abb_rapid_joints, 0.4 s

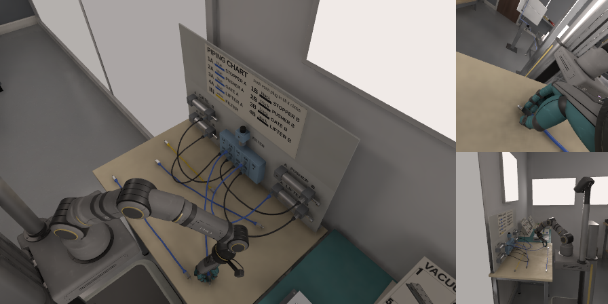R joints 45 51 -2 77 -12 85 172, 296 -331 13, -3 -12 -99, -85 53 -4, 16, tips 13 25 105, 18 53 106, 3 54 105. Torso joints 569. Base. Camera 108 -642 1058, 43 50 -75, 76 -65 1
MoveAbsJ [44.8,51.1,-2.1,77.0,-12.1,84.5,172.4], vmax, fine, tool0;
g_MoveTo 16.0;
Set_thumb [12.5,24.8,104.8];
Set_index [17.6,53.0,105.6];
Set_middle [3.2,53.7,104.9];
Set_torso [568.5];
Set_base [0.0,0.0,0.0];

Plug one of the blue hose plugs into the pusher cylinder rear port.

MoveAbsJ [44.8,51.4,-2.1,76.9,-12.0,84.3,172.5], vmax, fine, tool0;
g_MoveTo 0.0;
Set_thumb [12.5,27.4,103.8];
Set_index [17.7,49.8,104.8];
Set_middle [3.3,47.0,105.0];
Set_base [0.2,0.0,0.0];
